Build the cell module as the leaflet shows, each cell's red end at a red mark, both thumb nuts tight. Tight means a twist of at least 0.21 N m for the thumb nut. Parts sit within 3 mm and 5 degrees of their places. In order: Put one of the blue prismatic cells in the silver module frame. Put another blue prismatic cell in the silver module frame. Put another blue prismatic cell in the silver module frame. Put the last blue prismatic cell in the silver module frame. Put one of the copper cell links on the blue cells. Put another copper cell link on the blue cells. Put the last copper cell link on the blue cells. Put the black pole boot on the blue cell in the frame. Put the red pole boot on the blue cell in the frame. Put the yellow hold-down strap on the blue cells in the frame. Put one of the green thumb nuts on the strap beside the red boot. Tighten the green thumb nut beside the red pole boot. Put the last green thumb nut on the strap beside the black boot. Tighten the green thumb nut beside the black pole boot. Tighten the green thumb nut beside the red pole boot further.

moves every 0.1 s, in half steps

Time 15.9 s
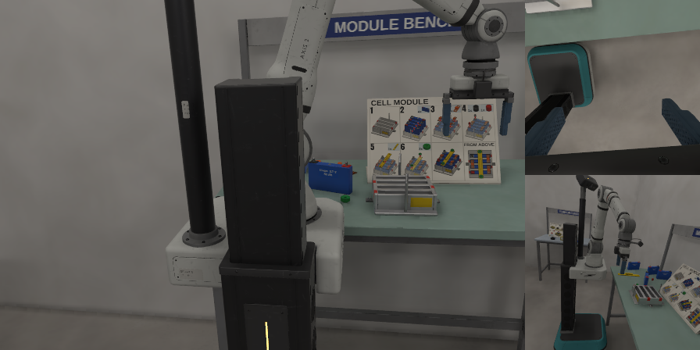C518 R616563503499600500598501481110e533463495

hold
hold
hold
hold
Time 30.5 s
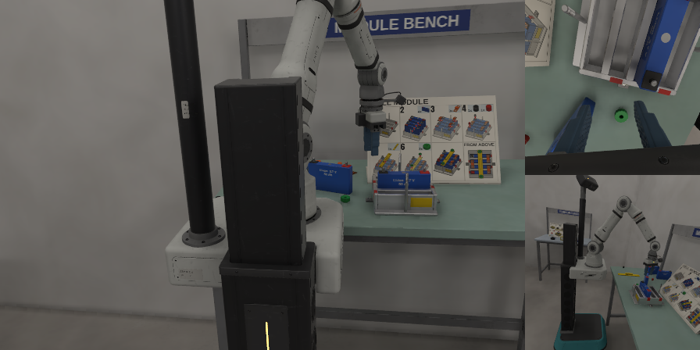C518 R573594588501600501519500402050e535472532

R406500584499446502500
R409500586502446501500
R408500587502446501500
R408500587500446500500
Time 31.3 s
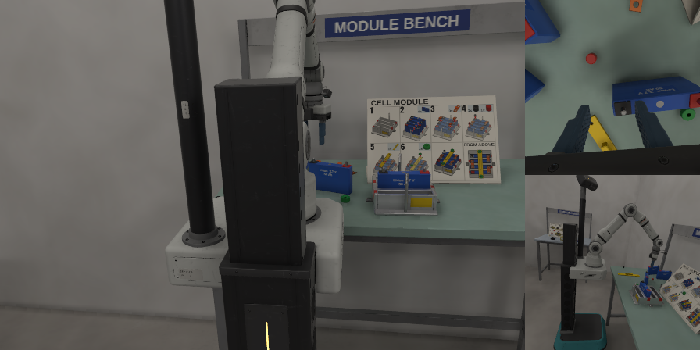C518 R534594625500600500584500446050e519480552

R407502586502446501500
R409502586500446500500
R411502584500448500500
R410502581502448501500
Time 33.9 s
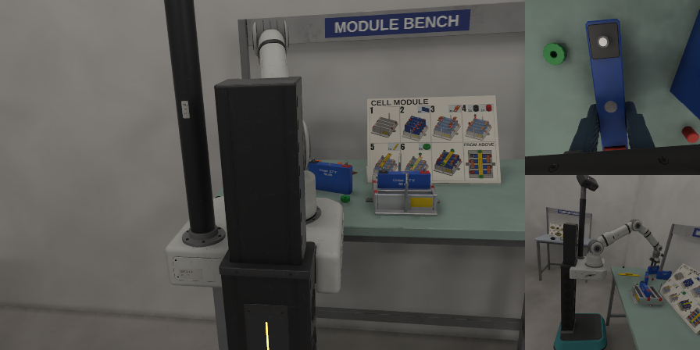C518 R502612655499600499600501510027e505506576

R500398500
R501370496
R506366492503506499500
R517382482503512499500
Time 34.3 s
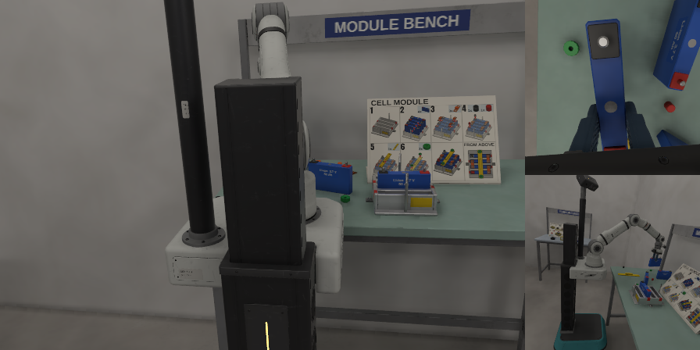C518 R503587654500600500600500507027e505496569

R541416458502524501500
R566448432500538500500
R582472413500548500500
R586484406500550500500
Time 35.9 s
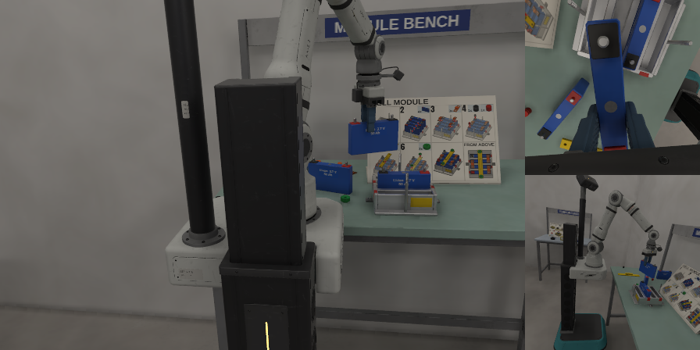C518 R574575578500600500515501401027e526465518

R588494407500552500500
R581498415501548498500
R560518434499536497500
R538542458498522499500
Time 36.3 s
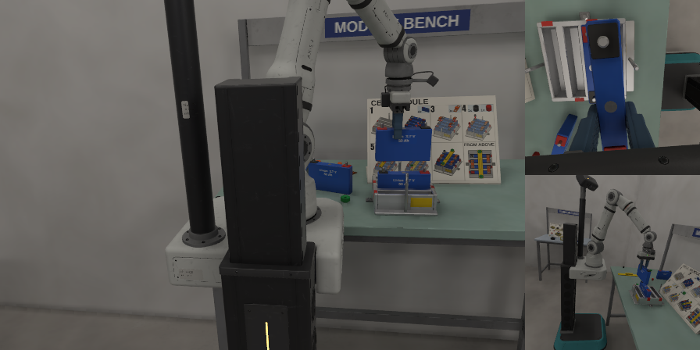C518 R589578561500600501484501401027e531465512

R520566482498510499500
R508578496
R498572499
R498554499
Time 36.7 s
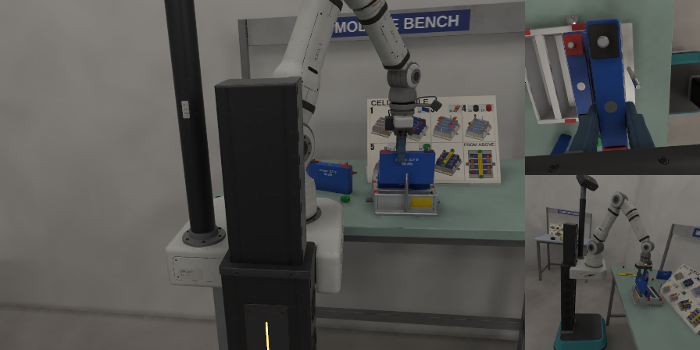C518 R591595560500600501481501402027e540469518

R500526500
R500504500
hold
hold
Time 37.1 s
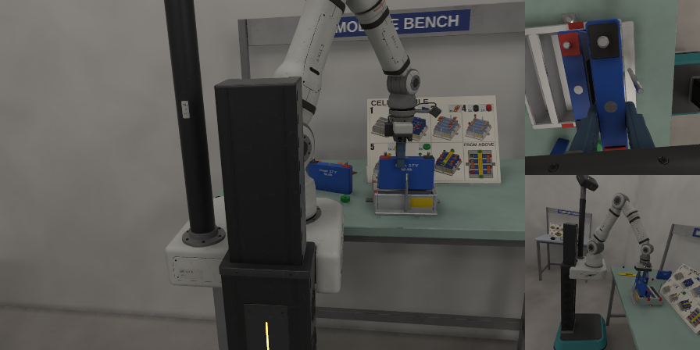C518 R591597560500600501481500402027e542470520

hold
R500498500
R498502499500500500500
R499504497501500503500
R501504498
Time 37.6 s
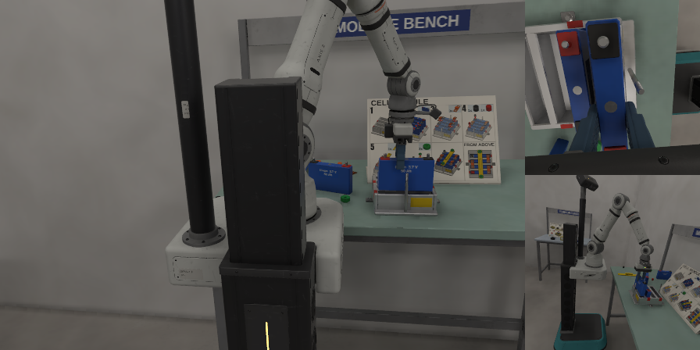C518 R591599560498600501481500402027e543471521

R501504498
R498506499
R500504500
R503500499
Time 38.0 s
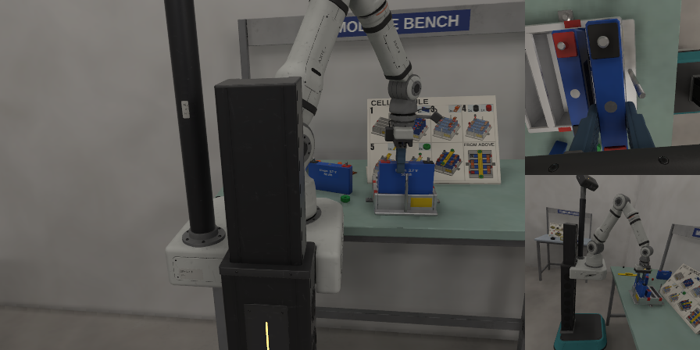C518 R591601560498600501481500402027e545472522

R501498498
R498500499499500497500
R498500499
R500500500499500497500
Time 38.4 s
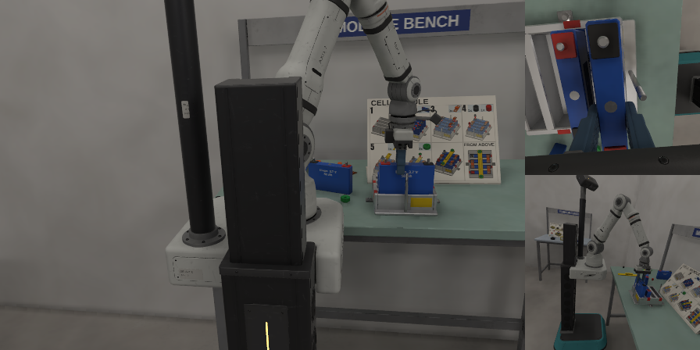C518 R591602560499600501481500402027e545472522

R500502500
R498502499499500497500
R498502499
R498502499499500497500
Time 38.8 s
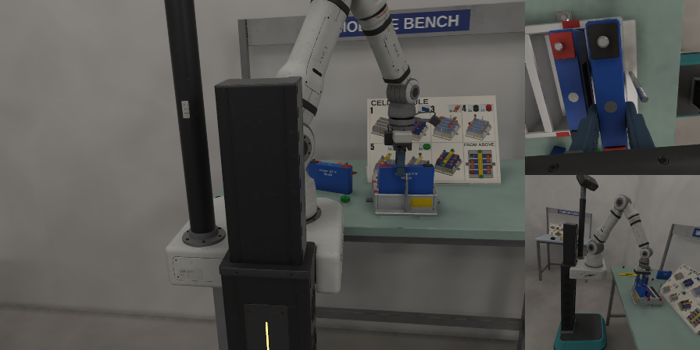C518 R591604560500600500481500402027e546473523

R498504499
R500506500
R500506500
R501506498
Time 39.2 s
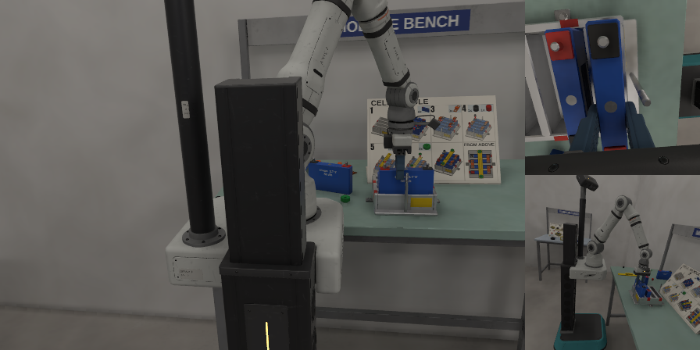C518 R591606560500600500481500402027e547474524

R501506498
R500506500
R500506500
R501506498
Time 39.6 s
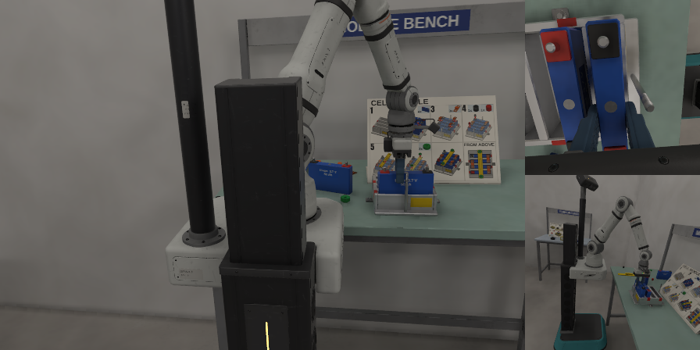C518 R591609560500600500481500402027e548475525

R501504498
R500504500
R500506500
R501506498
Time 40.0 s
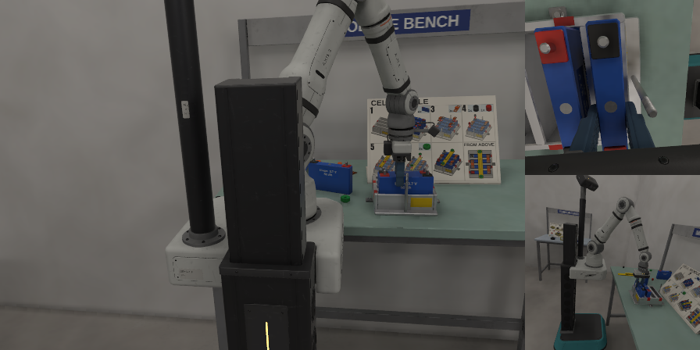C518 R591611560500600500481500402027e550476526

R501504498
R500504500
hold
R500502500
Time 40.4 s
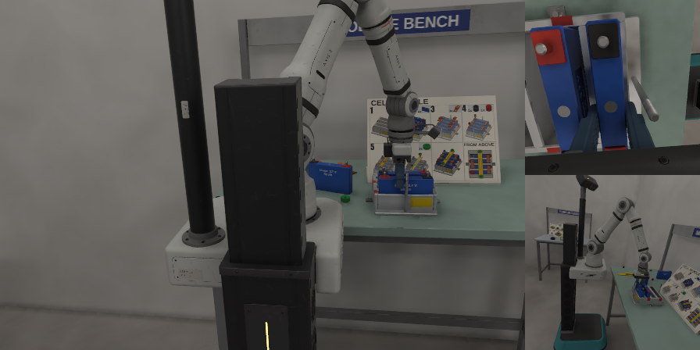C518 R591612560500600500481500402027e550477527

hold
hold
R500494500
hold
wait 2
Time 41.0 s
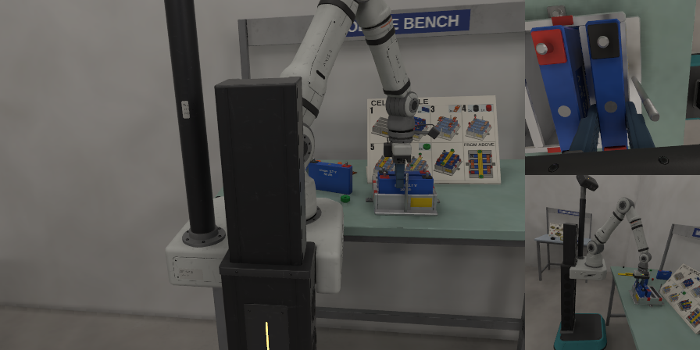C518 R591612560500600500481500402027e550477527

R500500500500500500515
R500500500500500500504
hold
hold
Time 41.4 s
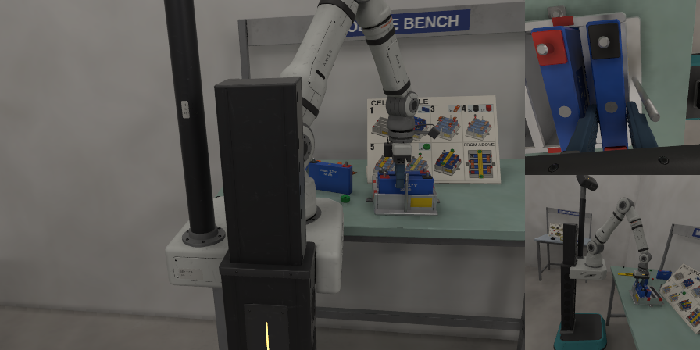C518 R591612560500600500481500402031e550477527

R498492499
R498470499
R497446501
R495426504
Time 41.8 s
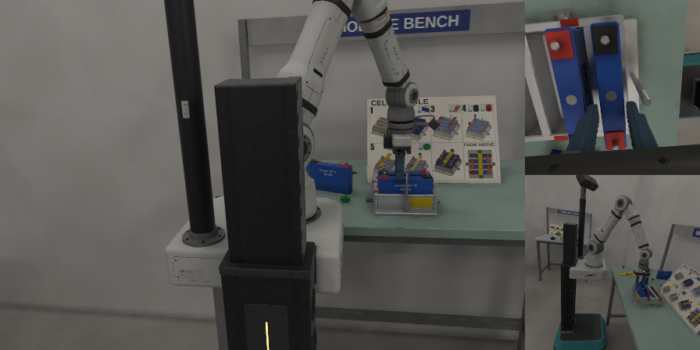C518 R590604560500600500481500402031e547474524

R484424516500504500500
R460444540500510500500
R439472565500514500519
R425496582500518500500
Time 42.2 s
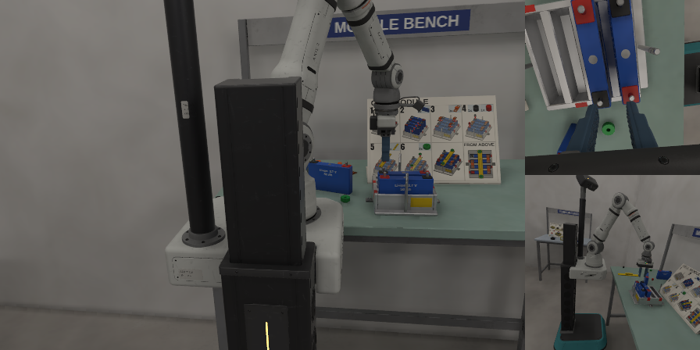C518 R581594571501600500473500404031e537469522

R417508589500520500500
R415514592502522501500
R415514592502522501500
R415514592502522501500
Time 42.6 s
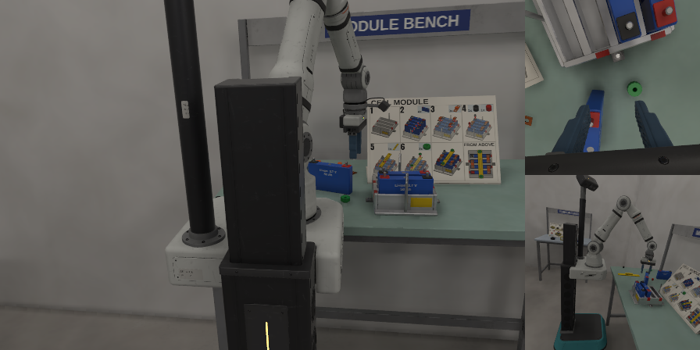C518 R563597591501600500458501409050e531471532

R415514592501520503500
R420514588501520503500
R432518574502518501500
R453522550502512501500
